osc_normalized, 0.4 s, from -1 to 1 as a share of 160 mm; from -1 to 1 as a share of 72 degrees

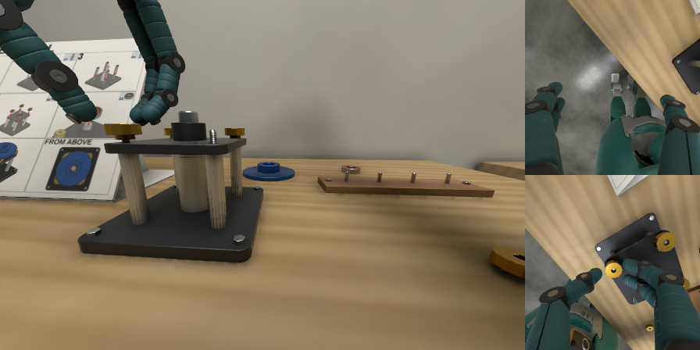R 370 -68 122, 0 0 -100, 31 -95 0, 27, tips 0 -23 146, 12 22 147, -12 22 146. L 330 150 179, 0 0 -100, 0 -100 0, 126, tips 0 75 145, 12 -74 147, -12 -74 147. Base. Camera 170 -60 102, 74 -62 -26, -65 -76 0

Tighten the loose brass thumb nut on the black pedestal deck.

[-0.008, -0.005, 0.001, 0.000, -0.001, 0.711, 0.56, 0.000, 0.000, 0.000, 0.000, 0.000, 0.000, 0.000, 0.000, 0.000, 0.000, 0.000, 0.000, 0.000, 0.000, 0.000, -1.00, 0.000, 0.000, 0.000, 0.000, 0.000, 0.000, 0.000, 0.000, 0.000, 0.000, 0.000, 0.000]
